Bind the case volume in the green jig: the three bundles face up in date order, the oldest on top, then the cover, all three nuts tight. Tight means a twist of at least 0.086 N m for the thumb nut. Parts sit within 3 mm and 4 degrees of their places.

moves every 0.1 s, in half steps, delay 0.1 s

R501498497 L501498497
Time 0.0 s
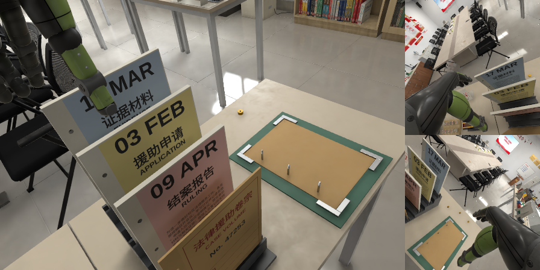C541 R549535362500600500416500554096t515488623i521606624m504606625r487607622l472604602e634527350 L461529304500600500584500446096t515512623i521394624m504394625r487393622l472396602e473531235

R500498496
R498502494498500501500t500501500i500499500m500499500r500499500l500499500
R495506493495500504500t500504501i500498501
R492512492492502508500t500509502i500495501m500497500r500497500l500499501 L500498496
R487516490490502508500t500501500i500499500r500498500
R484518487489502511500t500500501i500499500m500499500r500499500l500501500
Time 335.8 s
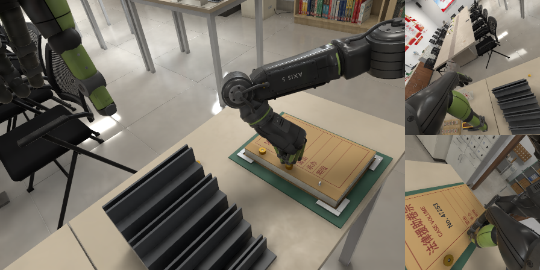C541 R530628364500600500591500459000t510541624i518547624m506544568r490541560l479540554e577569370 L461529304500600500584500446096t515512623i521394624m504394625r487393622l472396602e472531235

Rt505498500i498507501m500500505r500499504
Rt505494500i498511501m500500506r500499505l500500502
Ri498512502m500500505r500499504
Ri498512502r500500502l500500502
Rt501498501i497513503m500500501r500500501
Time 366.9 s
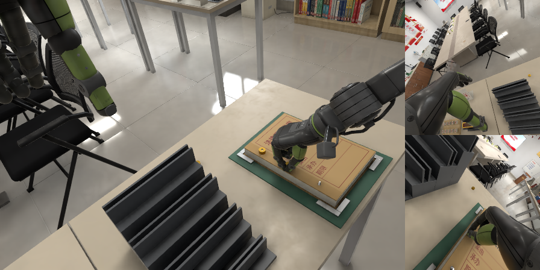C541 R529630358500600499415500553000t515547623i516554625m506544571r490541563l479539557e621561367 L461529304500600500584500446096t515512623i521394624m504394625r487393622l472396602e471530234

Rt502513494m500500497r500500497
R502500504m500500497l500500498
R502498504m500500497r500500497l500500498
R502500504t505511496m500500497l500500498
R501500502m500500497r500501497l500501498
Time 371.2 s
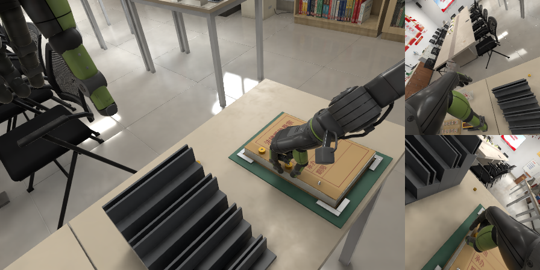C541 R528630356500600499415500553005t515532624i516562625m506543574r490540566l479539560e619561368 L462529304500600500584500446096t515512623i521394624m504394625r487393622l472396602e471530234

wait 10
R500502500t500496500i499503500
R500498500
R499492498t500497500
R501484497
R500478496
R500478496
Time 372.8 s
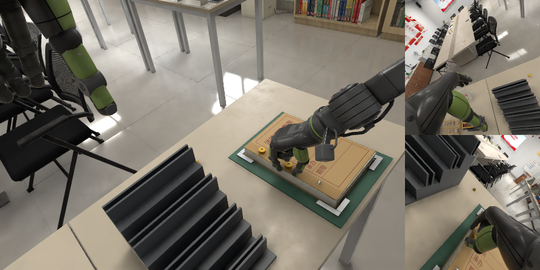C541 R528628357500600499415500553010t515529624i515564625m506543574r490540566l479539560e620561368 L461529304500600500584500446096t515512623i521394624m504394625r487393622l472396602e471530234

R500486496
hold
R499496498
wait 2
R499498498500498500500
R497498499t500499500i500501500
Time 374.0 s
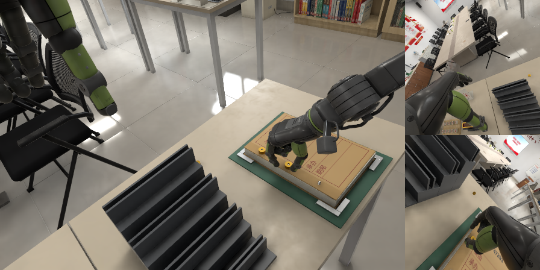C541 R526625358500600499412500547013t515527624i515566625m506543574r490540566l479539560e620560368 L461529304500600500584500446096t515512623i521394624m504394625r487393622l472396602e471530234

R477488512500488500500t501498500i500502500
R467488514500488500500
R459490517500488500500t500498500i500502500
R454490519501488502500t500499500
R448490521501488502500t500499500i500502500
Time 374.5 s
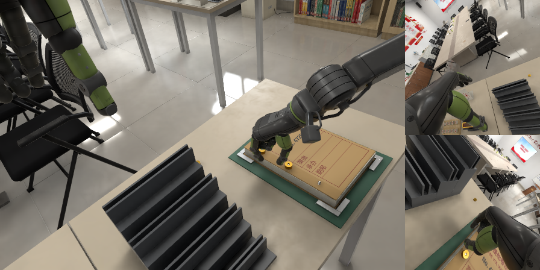C541 R518623362500600499407500538016t515525624i515569625m506543574r490540566l479539560e615559369 L461529304500600500584500446096t515512623i521394624m504394625r487393622l472396602e471530234

R445492523502488499500t500499500e447484509
R440496523502490499500
R438496523501492502500
R437498521501494502500
R437500521501496502500
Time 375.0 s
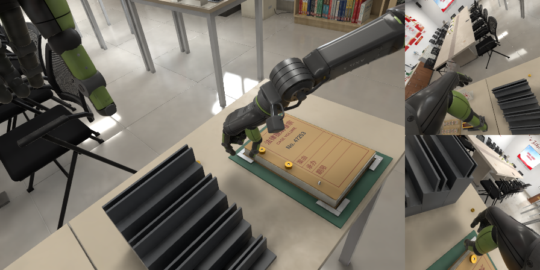C541 R500622369500600500404500528018t515524624i515570625m506543574r490540566l479539560e597555372 L461529304500600500584500446096t515512623i521394624m504394625r487393622l472396602e471530234

R436504522
R438506523e433496495
R441508520
R445512518503498501500
R449520517
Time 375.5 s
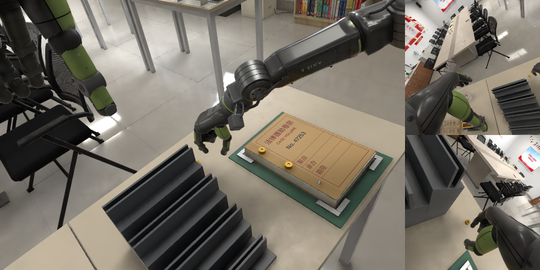C541 R483625376500600500404500527018t515524624i515570625m506543574r490540566l479539560e581556370 L461529304500600500584500446096t515512623i521394624m504394625r487393622l472396602e472530234

R456522514
R463524511
R471526508
R478524505
R486522503
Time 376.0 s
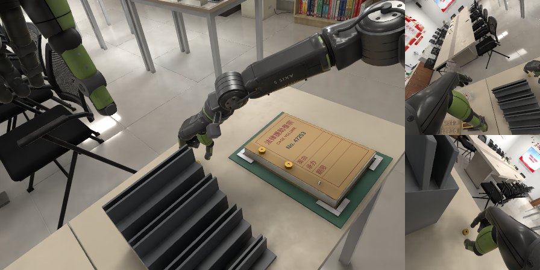C541 R474633379500600500404500526018t515524624i515570625m506543574r490540566l479539560e570560368 L461529304500600500584500446096t515512623i521394624m504394625r487393622l472396602e472530234

R493520503
R496518502
R497514499
R499510498
R500504496
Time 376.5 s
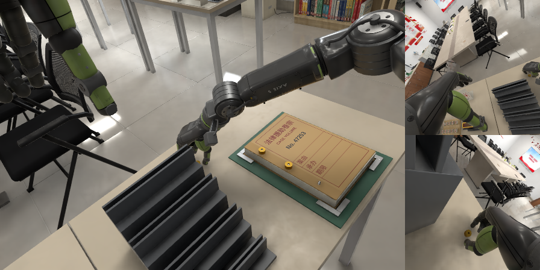C541 R472638380499600500404499526018t515524624i515570625m506543574r490540566l479539560e568563367 L461529304500600500584500446096t515512623i521394624m504394625r487393622l472396602e472530234

hold
R501498497
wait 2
R500498496
R500496494t500505499i500496499m500500499r500500499l500500499
Rt501509498i501492498m500500497r500500497l500500497
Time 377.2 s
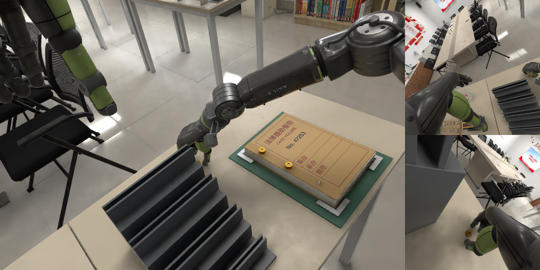C541 R472638380499600500404499527018t515524624i515570625m506543574r490540566l479539560e568564367 L461529304500600500584500446096t515512623i521394624m504394625r487393622l472396602e472530234

Rt501513497i501489498
Rt501510498i502491499m500500497r500500497l501500497
Rt499495502i499505502m500500502r500500502l500500502
Rt500499501i500501501m500500502r500500502l500500502
Rt500504499i500496499m500500498r500501499l500501499
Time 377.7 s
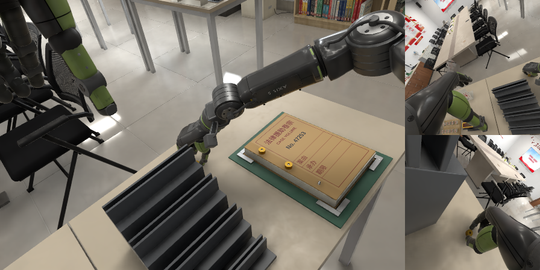C541 R472638379499600500404499526009t515530624i516565625m506543573r490540565l479539558e568563367 L461529304500600500584500446096t515512623i521394624m504394625r487393622l472396602e472530234

R501498497t500497500i500501500m500500501r500500502l500500501
Rt499502501i499498501r500500502
Rt500501500i500499500r500500502
Rt501508498i501493498m500501498r500501498l500500499
Rt501513496i502488496m500500497r500500497l501500497
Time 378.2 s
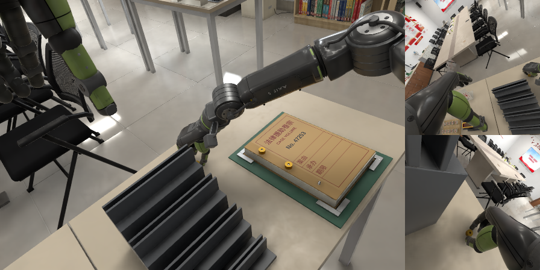C541 R472638379499600500404499526005t515532624i516562625m506543573r490541565l479539559e568563367 L461529304500600500584500446096t515512623i521394624m504394625r487393622l472396602e472530234

Rt500510498i501491498m500500497r500500497
Rt500505499i500495499m500500497r500500497l501501497
Rt500503499i500496499m500500497r500500497
Rt500503499m500500497r500500497l500500498
Rm500500497r500501498l500501498
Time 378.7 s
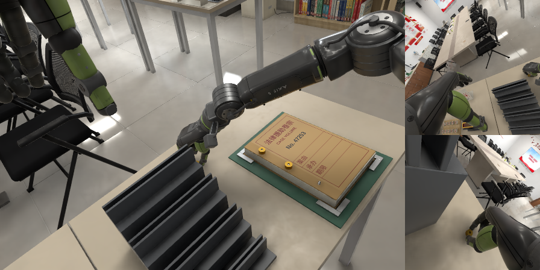C541 R472638379499600500404499526005t515533624i515562625m506544568r490541561l479540555e568563367 L461529304500600500584500446096t515512623i521394624m504394625r487393622l472396602e472530234

Rm500501498r500501498
hold
hold
R501488497e496490500 L500490496e498492501
R501474497e496474500 L500474496e498476501
R500456496e497460499 L501458497e501460502
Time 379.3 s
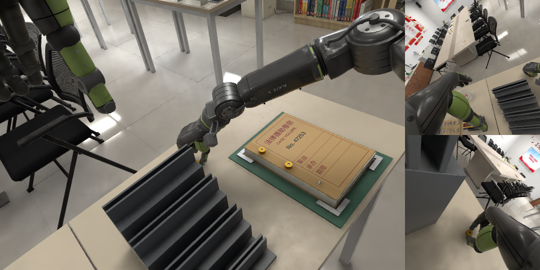C541 R472636379499600500404499526005t515533624i515562625m506544566r490541559l479541553e568561367 L461526304500600500584500446096t515512623i521394624m504394625r487393622l472396602e471528234

R500446496e497456499 L501448497e503452503
R501442497e500452500 L503442497e506448504
R501446497e497456499 L502448495e503452503
R503454497e497460499 L500456496e501458502
R501458497e497462499 L498458496e500460500
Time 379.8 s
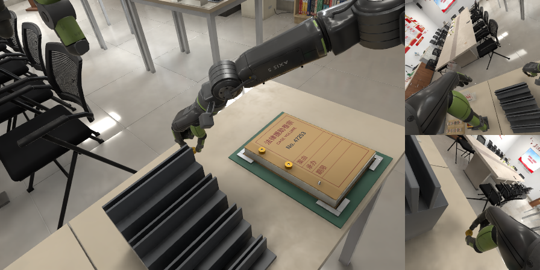C541 R472622379499600500404499526005t515533624i515562625m506544566r490541559l479541553e568548367 L461513304500600500584500446096t515512623i521394624m504394625r487393622l472396602e472515235

R501458497e496462500 L500458496e500460500
R501464497e495466498 L502464495e498466501
R501478497e493474499 L503478497e494478500
L501492497
hold
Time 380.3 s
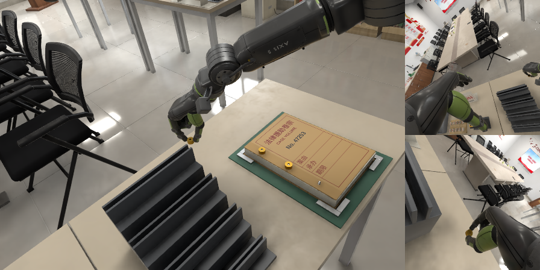C541 R472615379499600500404499526005t515533624i515562625m506544566r490541559l479541553e567540367 L461506304500600500584500446096t515512623i521394624m504394625r487393622l472396602e471507234

hold
hold
hold
R504494494
R506496493
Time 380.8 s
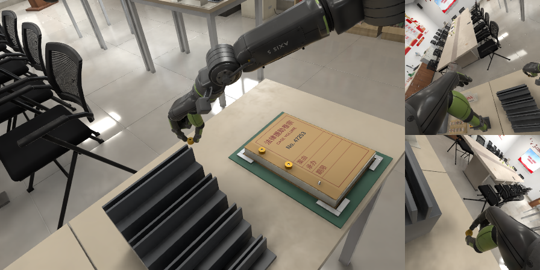C541 R472615379499600500404499526005t515533624i515562625m506544566r490541559l479541553e568540367 L461506304500600500584500446096t515512623i521394624m504394625r487393622l472396602e471508234

R514496492
R521496489
R530496483
R537496478500498500500
R546496475
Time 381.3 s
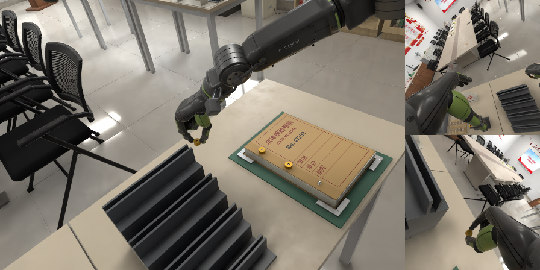C541 R479615376499600501403499526005t515533624i515562625m506544566r490541559l479541553e574539369 L461506304500600500584500446096t515512623i521394624m504394625r487393622l472396602e471508234

R554498473
R566500471499498498500t501505499
R573500468t501507499i501495499m500500499r500501499
R581500465t501505499i501496499
R584500461500498500500t501506498i501495498
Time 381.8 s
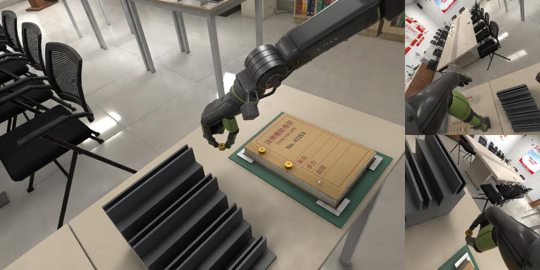C541 R494616370500600500403499525005t515533624i515562625m506545566r490542559l479541553e587538372 L461506304500600500584500446096t515512623i521394624m504394625r487393622l472396602e471508234

R582500458500496500500t500507498i501493498m500500499r499501499l500500499
R581502456t500508498i501491498m500500498r499501498
R582502458499498498500t500509497i501490497l500501498
R581504460499498498500t501510497i502489497l500501499
R577506462497496499500t501511497
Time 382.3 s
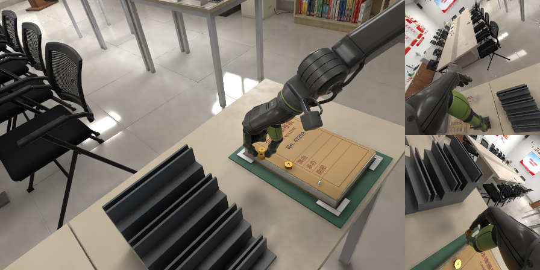C541 R518617358499600501403499523004t515534624i515561625m506544563r490543557l478542551e612541370 L461506304500600500584500446096t515512623i521394624m504394625r487393622l472396602e471508234

R574508465i502489497m500501499r500500499
R567510468500498500500t501510497i501490497
R561512470t500506498i500494498
R554512473499498498500t500504499i500496499m500499501r500500501
R547512477499496498500m500499502l500499501
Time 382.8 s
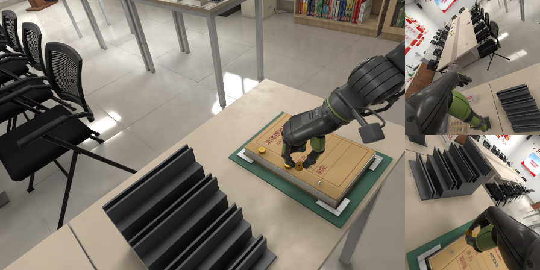C541 R536620351499600500402499521005t515534624i515562625m506545563r490543556l478542551e628542365 L461506304500600500584500446096t515512623i521394624m504394625r487393622l472396602e471508234

R537512478m500499503r500499502
R528514484500498500500l501499502
R519512488
R512510493
R507510495500498500500
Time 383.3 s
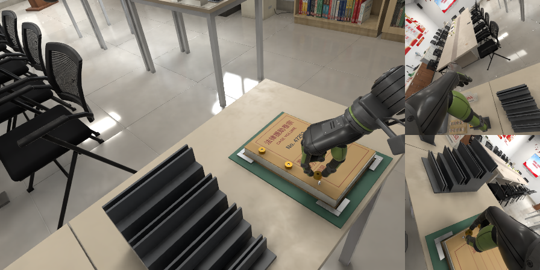C541 R542623347500600500402500519004t515534624i515562625m506544565r490542558l479541553e633542362 L461506304500600500584500446096t515512623i521394624m504394625r487393622l472396602e471508234

R505508496
R503504497
R501502497
hold
hold
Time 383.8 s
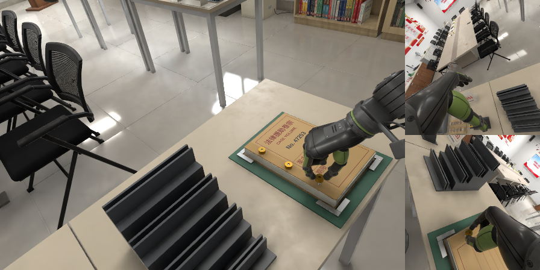C541 R543625347500600500402500518004t515534624i515562625m506544565r490542558l479541553e633543362 L461506304500600500584500446096t515512623i521394624m504394625r487393622l472396602e471508234

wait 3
R501498497
R504500498
R504502498
R504502498
R502502499
R501502497
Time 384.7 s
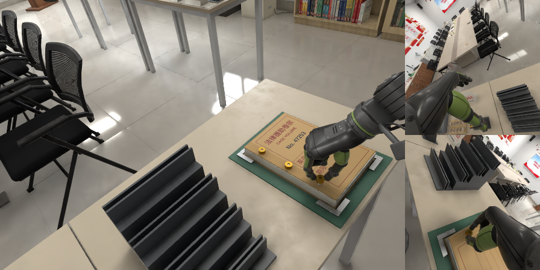C541 R544626347499600500402500518004t515534624i515562625m506544565r490542558l479541553e633543362 L461506304500600500584500446096t515512623i521394624m504394625r487393622l472396602e471508234

R500502496
R501502497
R501502497
hold
R501500497
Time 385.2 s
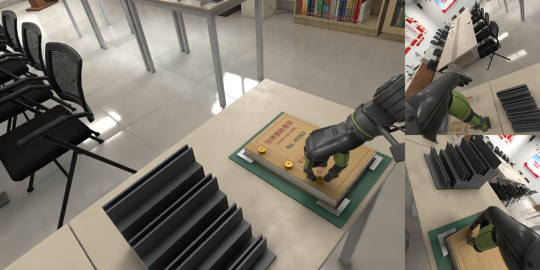C541 R544627347499600500402500518004t515534624i515562625m506544565r490542558l479541553e633543362 L461506304500600500584500446096t515512623i521394624m504394625r487393622l472396602e471508234

R501502497
Ri501495499
hold
R499500498
hold
